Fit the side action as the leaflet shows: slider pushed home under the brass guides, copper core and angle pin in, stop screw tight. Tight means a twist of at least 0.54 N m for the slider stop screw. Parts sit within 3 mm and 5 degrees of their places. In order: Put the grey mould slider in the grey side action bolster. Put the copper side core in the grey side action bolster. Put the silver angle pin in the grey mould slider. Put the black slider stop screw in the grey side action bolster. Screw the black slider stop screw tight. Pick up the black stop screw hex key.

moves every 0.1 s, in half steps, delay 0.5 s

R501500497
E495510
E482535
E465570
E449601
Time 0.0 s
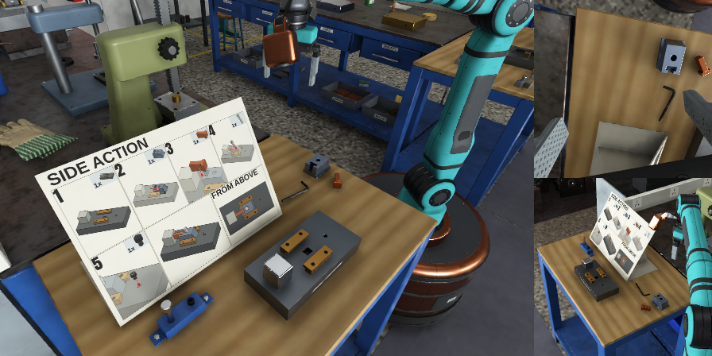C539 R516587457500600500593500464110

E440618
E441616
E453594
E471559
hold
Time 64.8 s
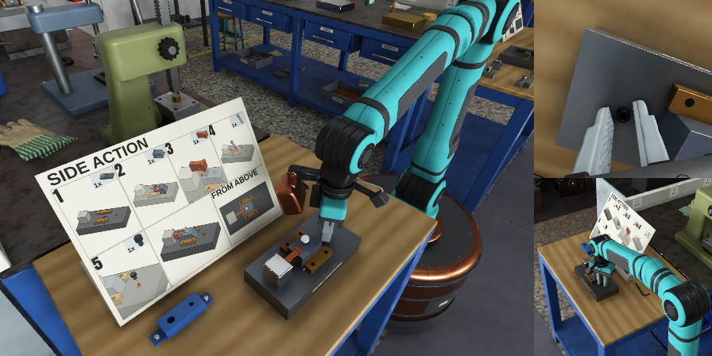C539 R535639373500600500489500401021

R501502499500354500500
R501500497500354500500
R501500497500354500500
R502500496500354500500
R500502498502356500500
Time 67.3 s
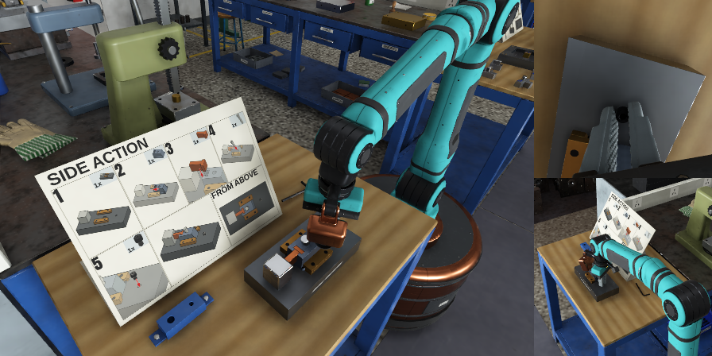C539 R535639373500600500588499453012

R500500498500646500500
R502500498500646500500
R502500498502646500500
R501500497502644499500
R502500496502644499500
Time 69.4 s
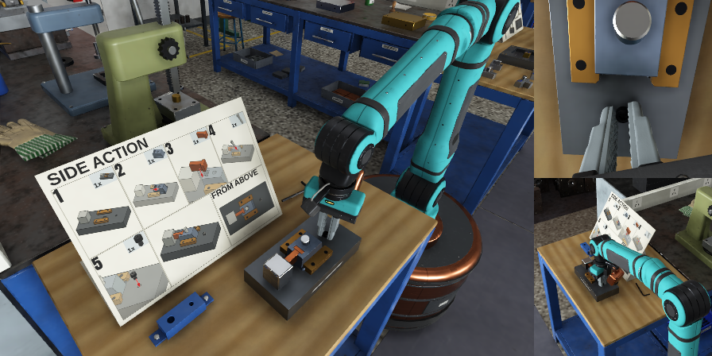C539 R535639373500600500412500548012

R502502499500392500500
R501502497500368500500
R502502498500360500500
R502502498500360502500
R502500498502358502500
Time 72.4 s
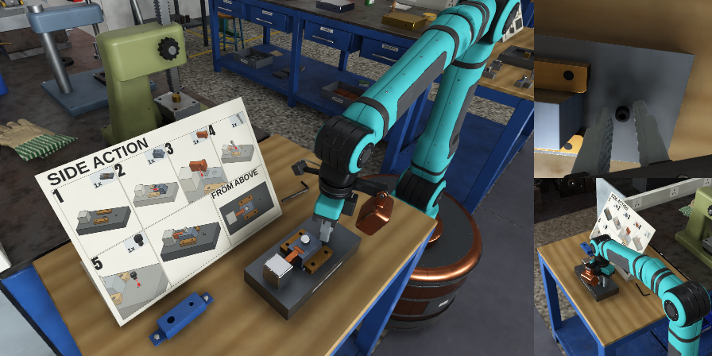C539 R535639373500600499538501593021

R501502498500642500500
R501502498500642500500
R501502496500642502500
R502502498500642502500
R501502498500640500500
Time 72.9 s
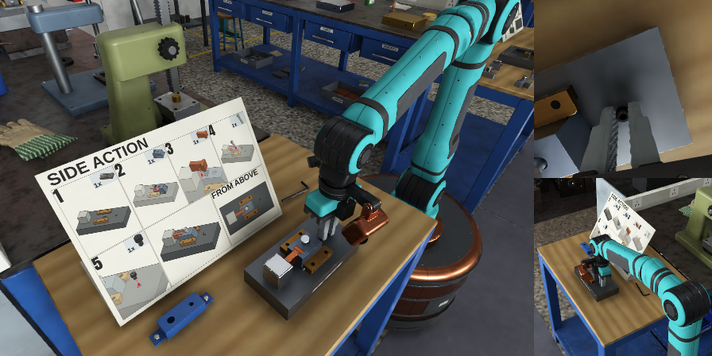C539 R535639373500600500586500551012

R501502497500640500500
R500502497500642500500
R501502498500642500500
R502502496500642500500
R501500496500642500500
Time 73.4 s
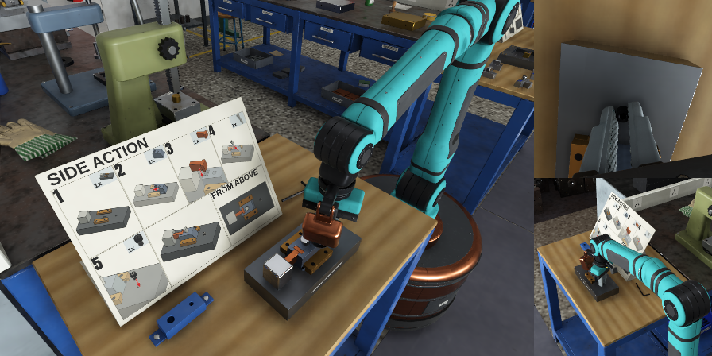C539 R535639373500600500589500454012

R500500496500642500500
R502500498500642500500
R501500497500642500500
R501500497500642500500
R502500496500642500500
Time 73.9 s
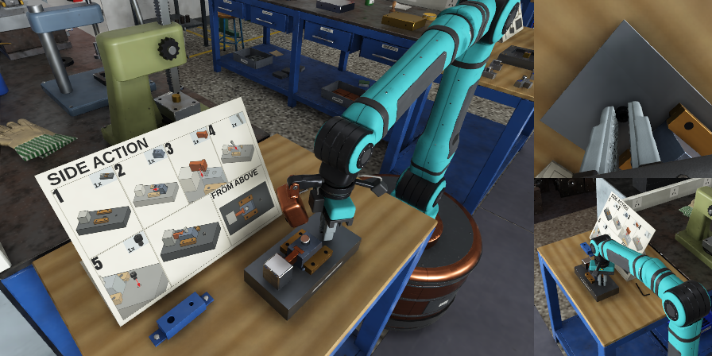C539 R535639373500600499508499400012

R501500496500640497500
R502500496499640497500
R501500496499642498500
R500500496500618500500
R502500498500574500500
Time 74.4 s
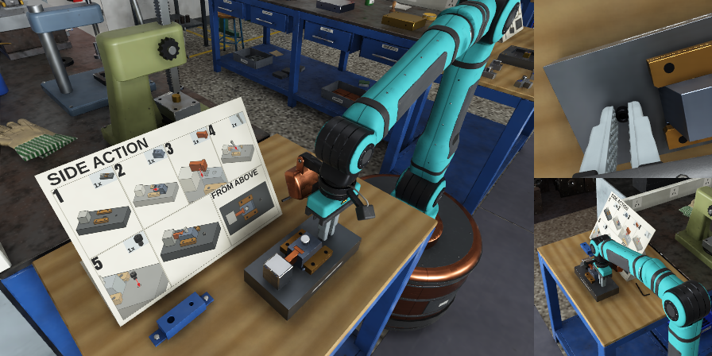C539 R535639373499600500419499441012

R501500497500534500500
hold
hold
hold
R501500497500500500515
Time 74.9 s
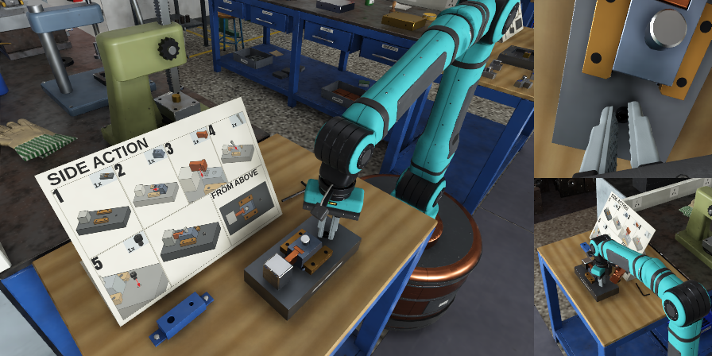C539 R535639373500600499406500535012

hold
hold
R502502499
hold
hold
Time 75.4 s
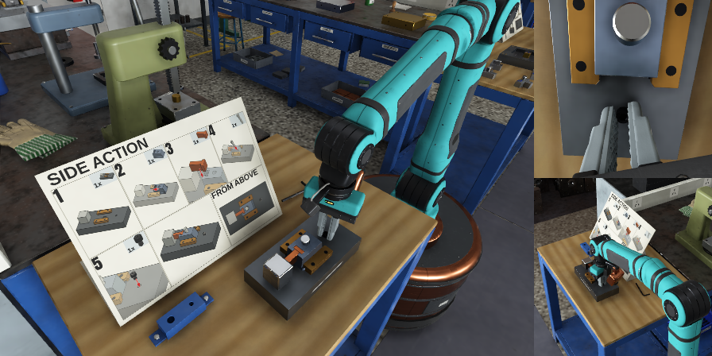C539 R535639373500600499412500548012

hold
R501486497
R502472504
R505456529
R509454561503498501515
R510464597502498504500
R510484622505496504500
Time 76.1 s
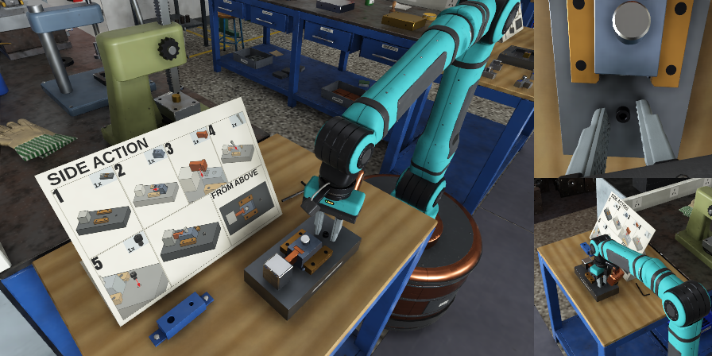C539 R535639373500600499412500548027

R504502634505496504500
R491512636506496506500
R465522618
R439528596504498507500
R424540566
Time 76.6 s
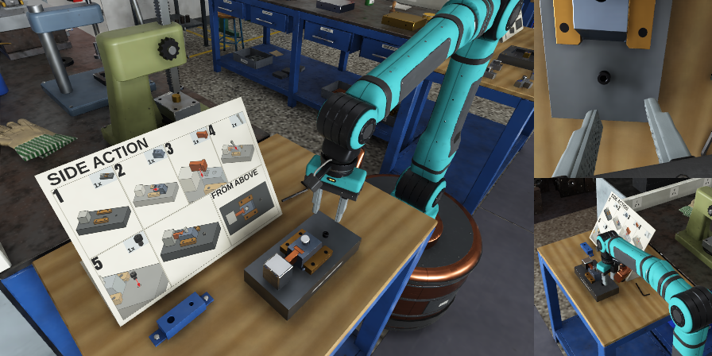C539 R537631386498600500412499547042

R422548542505500504500
R441548521504500503500
R464540509
R485526501
hold
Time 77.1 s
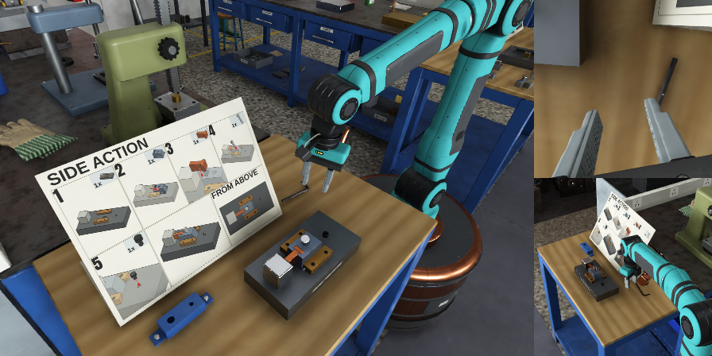C539 R531634408495600501411495545042

hold
hold
hold
R499508498
R499518498
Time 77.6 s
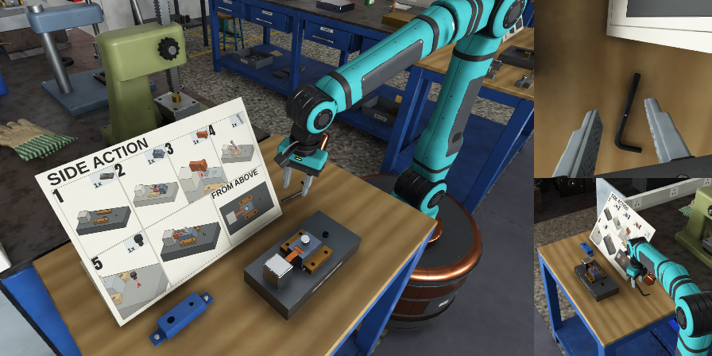C539 R521642413494600503411493545042

R497530499
R497538499
R497536499
R499528498
R501516497
R502508499
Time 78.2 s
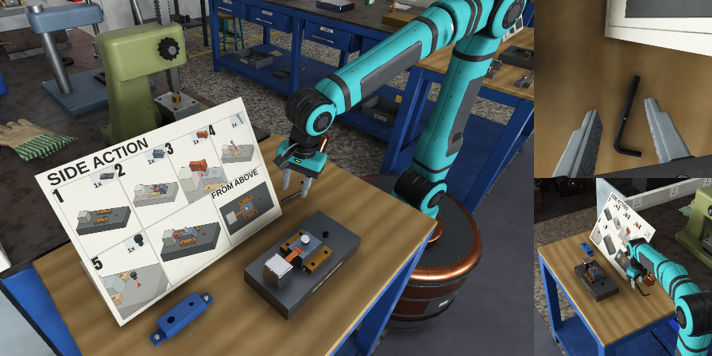C539 R521645413494600503411493545042

hold
hold
hold
R501506497501500502460
hold
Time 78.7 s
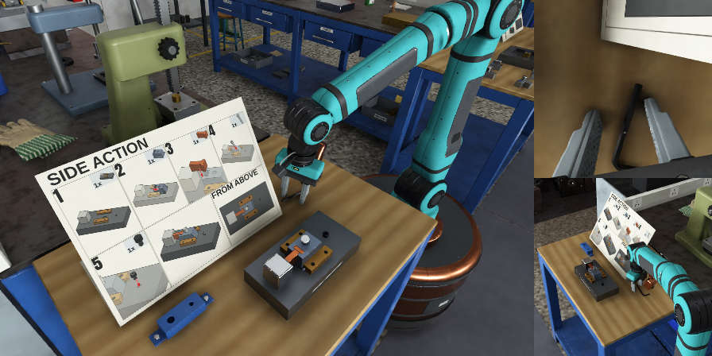C539 R520649413494600503411493545042

hold
hold
hold
hold
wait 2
R502492499
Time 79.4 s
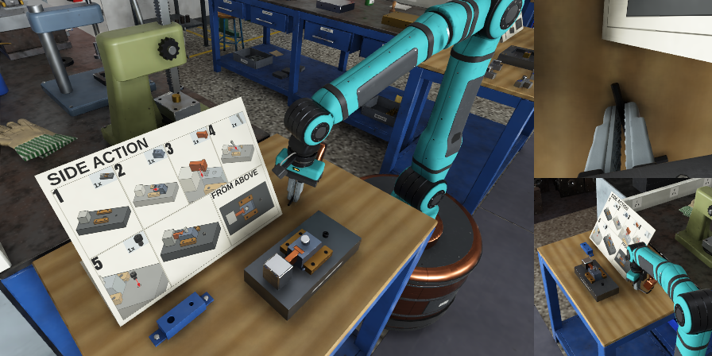C539 R520649413494600503411493545006

R504476503503498501500
R518454513508486503500
R535436529515472504500
R560436551525454506500
R577442569534438507500
R586456572545422508500
R583464563553408508500
R569472537561400505500
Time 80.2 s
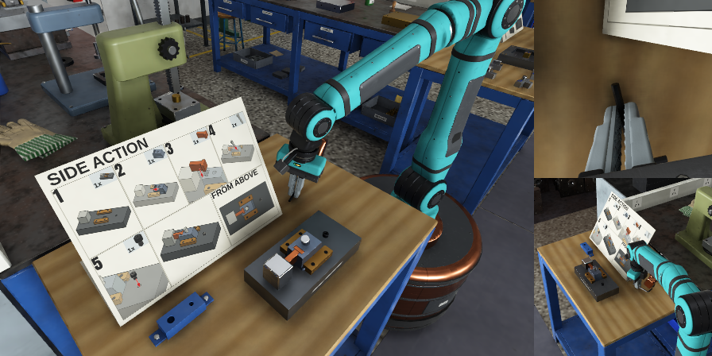C539 R522645414493600505409491541006

R552476512564396500500
R535480487570394498500
R523482468572396496500
R514484453577398494500
R506484443580402494500
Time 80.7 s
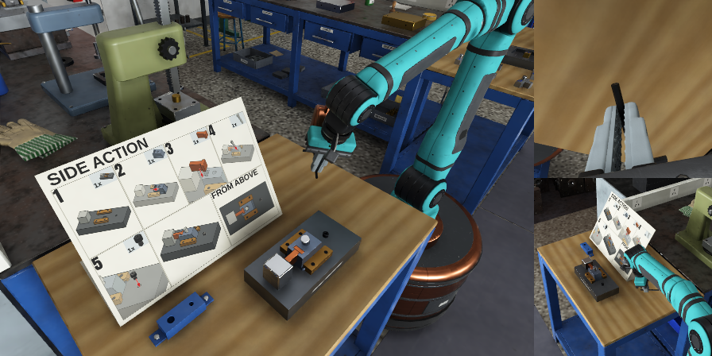C539 R537635427480595525402482489006

R501484432585406493500
R495482426588412493500
R492482419591418494500
R491482414595422496500
R491482411597428497500
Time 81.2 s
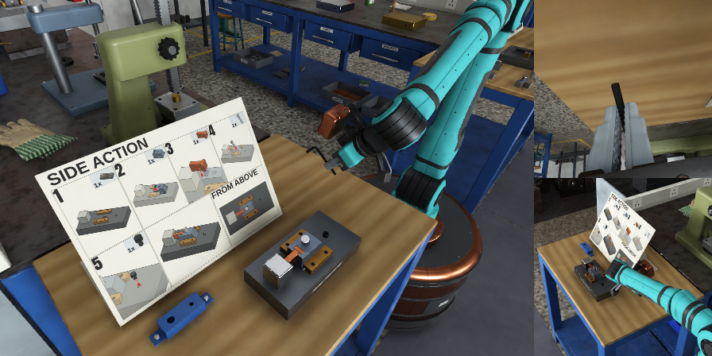C539 R543630424454577545438509422006

R492482410599434500500
R492486412598442502500
R492492416594450505500
R493504425582460506500
R497514437568468506500
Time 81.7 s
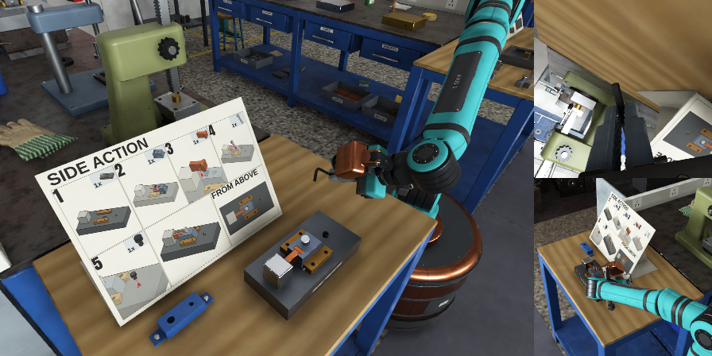C539 R542626406425545548495570428006

R497524458545480505500
R499524476527488503500
R501520489
hold
hold
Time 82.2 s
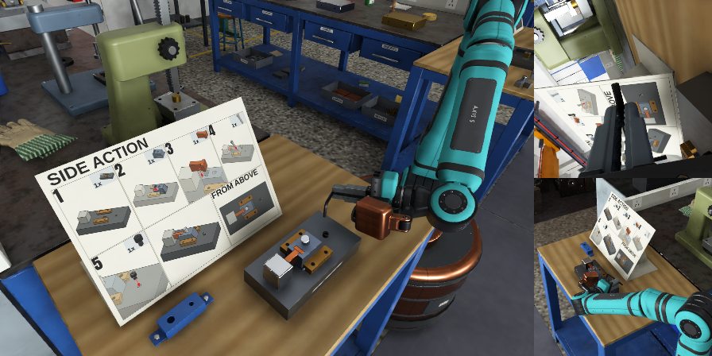C539 R540624391409516539509598481006

hold
hold
R501502498
R501506498
R503510497499500498500
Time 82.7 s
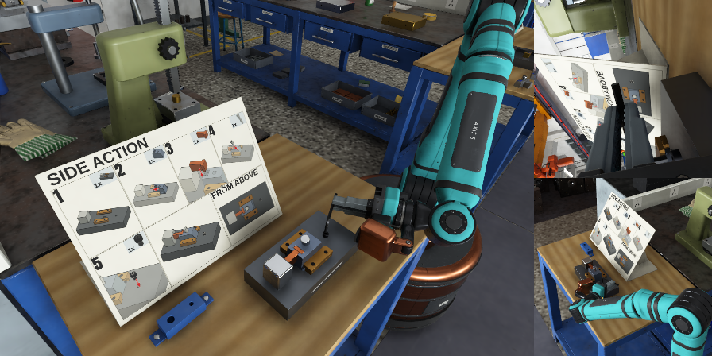C539 R540628387406509534509600497006

R503512497
R501512498
R501512497
R501512497
R501508497
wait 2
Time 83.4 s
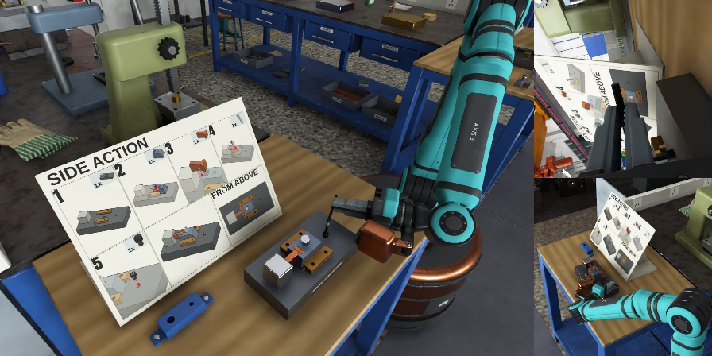C539 R540630387407510534509600497006

R507502495502512499500
R514502491502522499500
R519502488502532499500
R519502488500532500500
R519502488500530500500
R518502487500528500500
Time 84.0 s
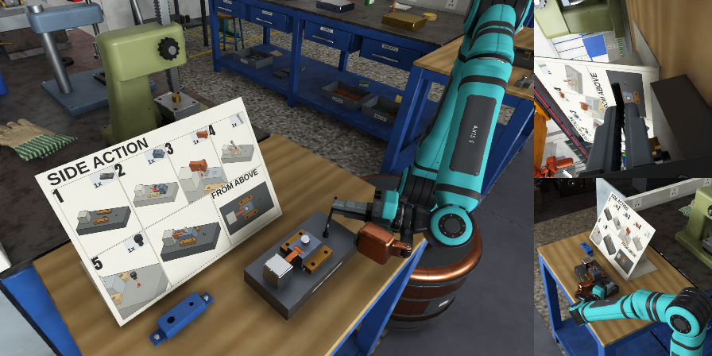C539 R540631387407510534509600496006

R517502486500528500500
R517502485499526498500
R515502487499522498500
R515502487499518498500
hold
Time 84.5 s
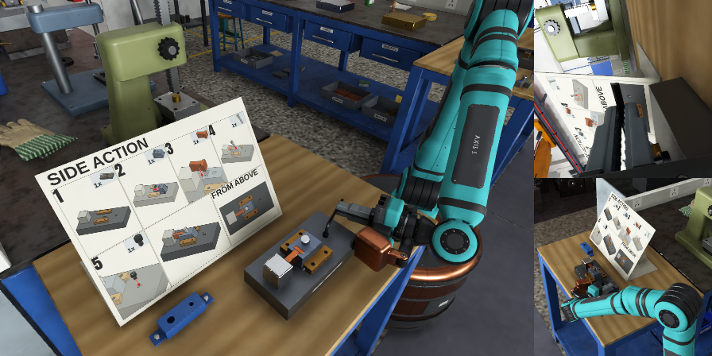C539 R543631386415509551508600495006

hold
hold
hold
hold
R503502497500490500500
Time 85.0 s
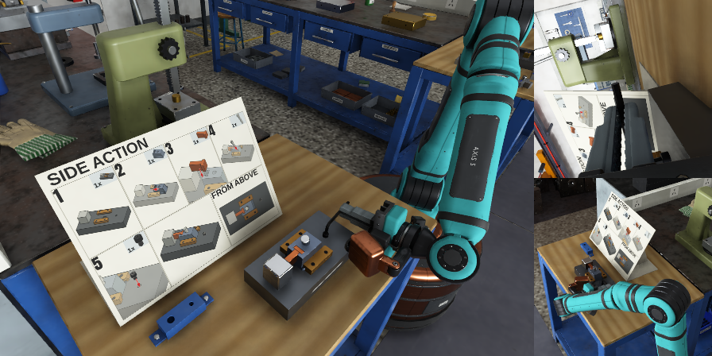C539 R545631385425510566508600493006

R498502501500480500500
R494502502500472500500
R493502504502474499500
R494502502502482499500
R497502502502490499500
hold
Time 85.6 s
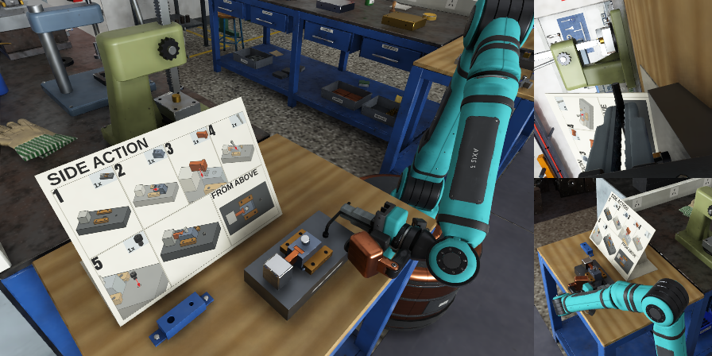C539 R545631385425510566507600494006

hold
hold
R501500497
R501498497
R501496497
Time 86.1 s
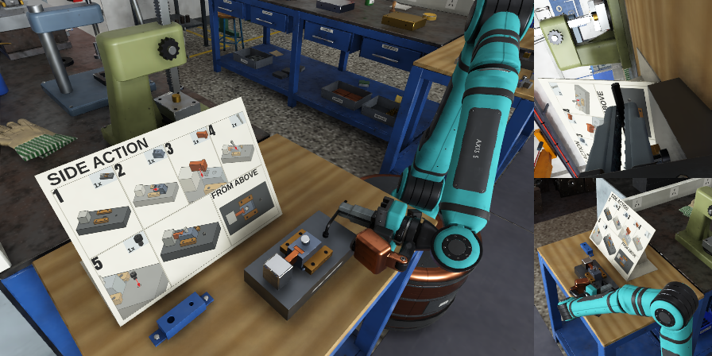C539 R544631385417510554508600495006

R502492499
R502486499
R502482499
R500476500498502501500
R500472500494502501500
R494472506474510504500
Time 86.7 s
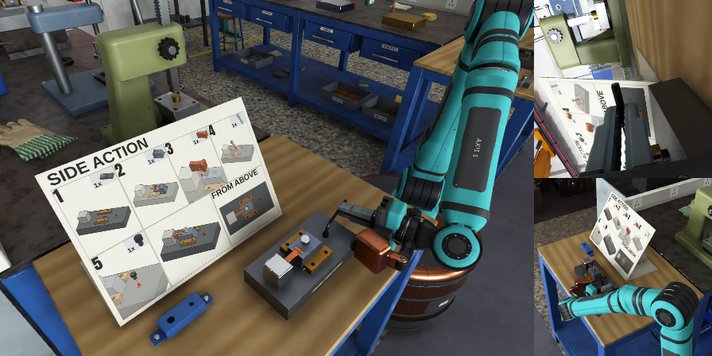C539 R544631385417510554509599495006

R491478514452518505500
R485490524428530509500
R479504530411540512500
R478514533404550513500
R477520533401558515500
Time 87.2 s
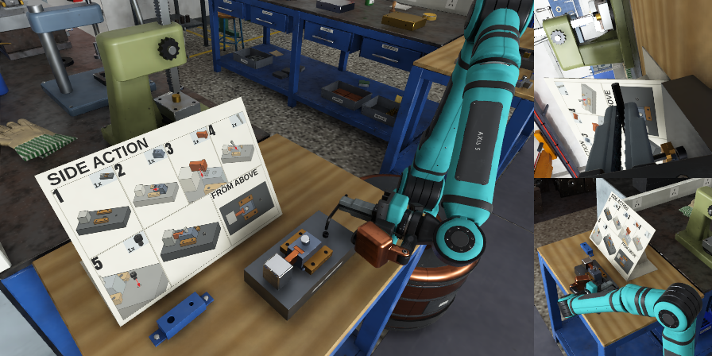C539 R544626386417511555508599493006

R480520532403564517500
R481520530406570520500
R481518530408576521500
R480518526412582521500
R480518527416588519500
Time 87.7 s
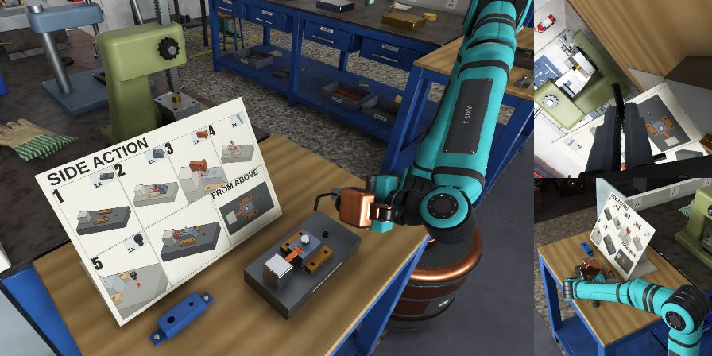C539 R540625392430538561493581442006

R479518524420592518500
R478518524424596516500
R480516523428600515500
R480514523432604513500
R478514522434608511500
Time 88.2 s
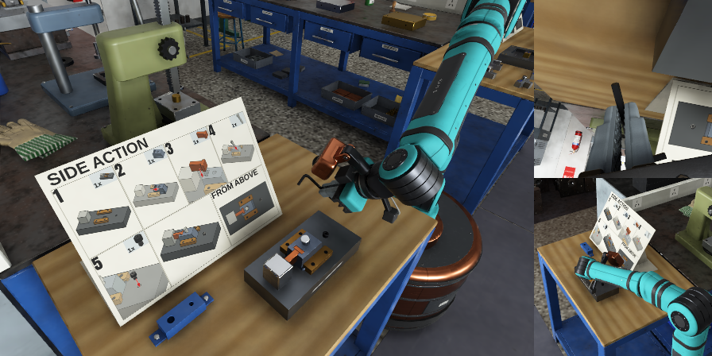C539 R535629398454570555446527421006

R476518523438610507500
R477524522442610505500
R478536520448604501500
R481550517455594499500
R485560511468568498500
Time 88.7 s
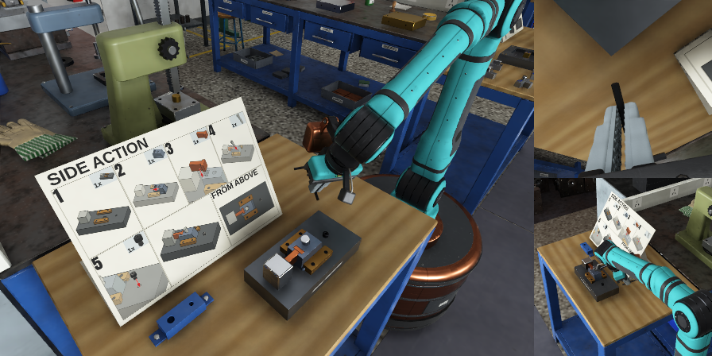C539 R531633404480593532403485482006

R492562506481542498500
R498554501
R502540499
R502526499500502500500
hold
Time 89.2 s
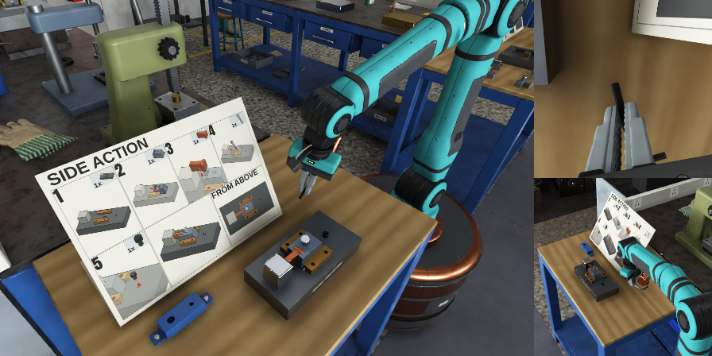C539 R526641409492600506417490555006

hold
R500502497
hold
hold
R500502497500500500520
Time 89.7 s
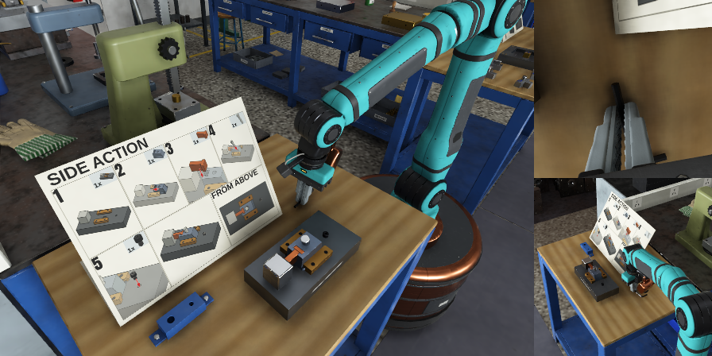C539 R526649409493600503422493562006

hold
hold
hold
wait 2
R503486498
R503468498
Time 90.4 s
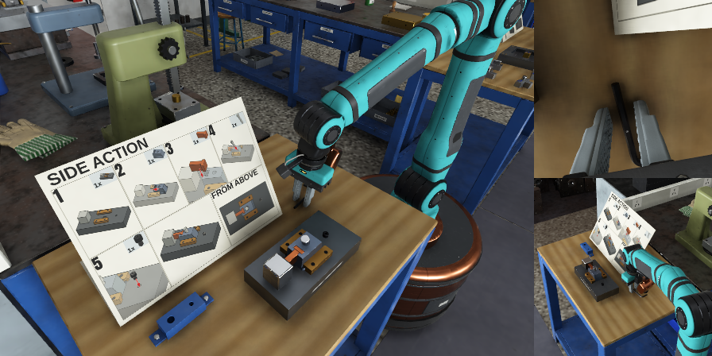C539 R526649409493600503422493562026

R506432498
R506406498500500500534
R509392495
R509398495
R508422494
R506446495
R503470495
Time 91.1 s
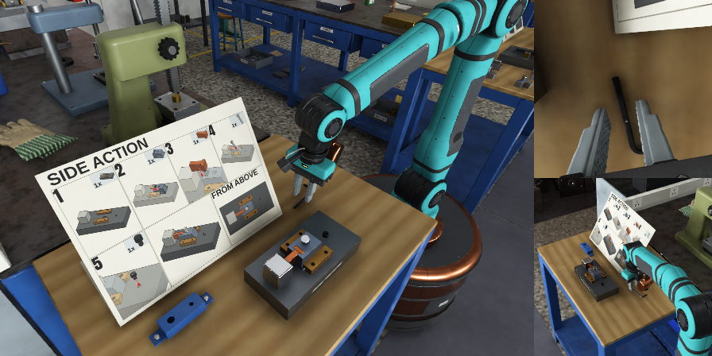C539 R526640409493600503422493562034

hold
hold
hold
hold
hold
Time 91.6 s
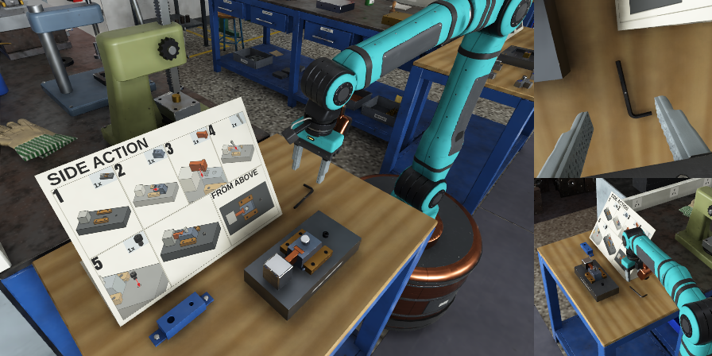C539 R527625409493600503422493562060

hold
hold
hold
hold
hold
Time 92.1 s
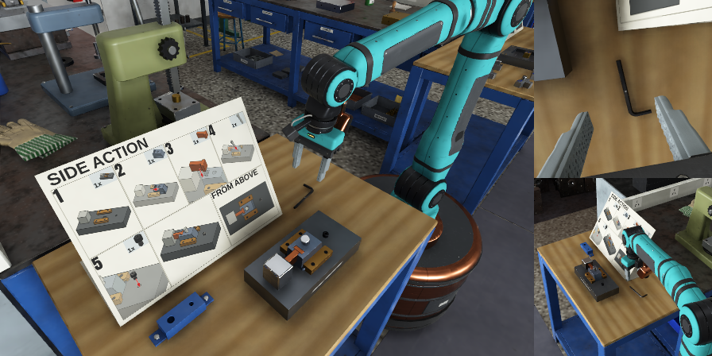C539 R527624409493600503422493562060

hold
hold
hold
hold
hold
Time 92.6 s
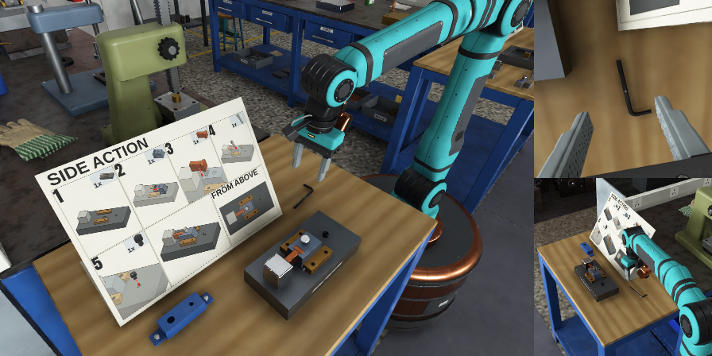C539 R527624409493600503422493562060

done
